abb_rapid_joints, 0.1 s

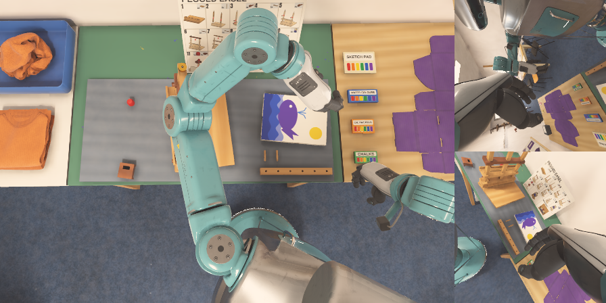R joints 95 19 -68 118 88 -99 50, 326 -20 380, -23 -26 -94, 63 70 -35, 32, tips 15 24 124, 24 71 125, 6 71 125. L joints 83 44 -24 100 111 -98 -73, 441 200 549, 61 -32 -72, 51 86 4, 33, tips 15 -23 124, 23 -71 125, 6 -70 125. Torso joints 386. Base. Camera 131 269 1154, 16 8 -98, 46 -89 0
T_ROB_R: MoveAbsJ [95.1,19.1,-67.8,118.3,88.3,-98.9,50.2], vmax, fine, tool0;
T_ROB_R: g_MoveTo 32.2;
T_ROB_R: Set_thumb [14.7,23.5,124.1];
T_ROB_R: Set_index [23.7,70.6,125.3];
T_ROB_R: Set_middle [6.2,70.8,125.3];
T_ROB_L: MoveAbsJ [82.5,44.3,-23.6,100.4,111.1,-97.9,-72.9], vmax, fine, tool0;
T_ROB_L: g_MoveTo 32.6;
T_ROB_L: Set_thumb [15.2,-23.0,124.1];
T_ROB_L: Set_index [23.4,-70.8,125.4];
T_ROB_L: Set_middle [6.4,-70.4,125.1];
Set_torso [386.2];
Set_base [0.0,0.0,0.0];

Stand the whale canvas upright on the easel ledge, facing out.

T_ROB_R: MoveAbsJ [95.2,18.9,-67.9,118.1,88.3,-98.9,50.3], vmax, fine, tool0;
T_ROB_R: g_MoveTo 32.5;
T_ROB_R: Set_thumb [14.6,23.6,124.1];
T_ROB_R: Set_index [23.9,71.2,125.3];
T_ROB_R: Set_middle [6.1,70.5,125.3];
T_ROB_L: MoveAbsJ [82.4,44.4,-23.5,100.3,111.2,-98.0,-73.1], vmax, fine, tool0;
T_ROB_L: Set_thumb [15.5,-23.6,124.3];
T_ROB_L: Set_index [23.4,-70.8,125.5];
T_ROB_L: Set_middle [6.4,-70.3,124.8];
Set_base [14.4,-51.8,-0.6];
